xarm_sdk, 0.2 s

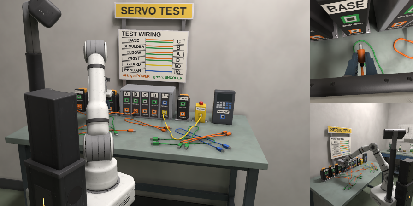R 560 368 88, 44 11 -89, 26 -97 1, 14. Base. Camera -670 -654 557, 84 47 -27, 49 -87 2
arm.set_servo_cartesian([560.5, 367.7, 88.1, 179.5, -27.1, 15.2])
arm.set_gripper_position(108)
base.move(0.0, 0.0, 0.0)

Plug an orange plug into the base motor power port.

arm.set_servo_cartesian([575.5, 379.2, 62.6, 179.9, -27.5, 18.8])
arm.set_gripper_position(3)
